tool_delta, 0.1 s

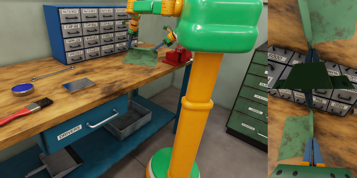R 167 327 1225, -68 66 34, 45 0 89, 3. L -25 327 1295, -20 95 25, -40 16 -90, 2. Camera 1293, 2 48 88, 100 -4 0

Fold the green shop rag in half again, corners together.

R496501503500500500502 L502500505501499500499
